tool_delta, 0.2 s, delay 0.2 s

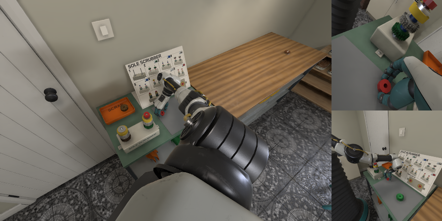R -25 730 543, 0 100 0, -72 0 -69, 28, tips 15 25 124, 24 68 125, 7 68 126, -10 43 56, -22 41 51. Base. Head -57 52. Camera 750, 0 79 61, 100 0 0

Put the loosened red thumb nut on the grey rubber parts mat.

R499500501500500500519t500490500i500509500m500511500r500498506l500498505 B500500500 E501500
